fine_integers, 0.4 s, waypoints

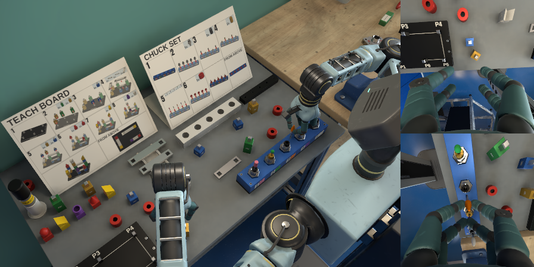R 315 -144 151, 1 0 -100, 99 -14 1, 7, tips 18 -10 131, 19 13 132, -19 5 130, -19 -6 130. L 308 362 190, -1 0 -100, -6 -100 0, 44, tips 19 30 131, 19 -30 131, -19 -29 131, -19 30 131. Base. Camera -25 554 1119, 44 -37 -82, -64 -77 0
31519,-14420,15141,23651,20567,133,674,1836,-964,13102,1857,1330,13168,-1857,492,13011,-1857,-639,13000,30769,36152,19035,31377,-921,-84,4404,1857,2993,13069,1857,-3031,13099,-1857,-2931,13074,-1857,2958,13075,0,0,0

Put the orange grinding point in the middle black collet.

31244,-14163,14836,23699,20661,33,0,1839,12,12666,1857,-335,12485,-1857,-683,12388,-1857,534,12387,30787,36136,19038,31378,-922,-80,4404,1857,3075,13065,1857,-3058,13092,-1857,-2962,13079,-1857,2944,13096,-3,15,2
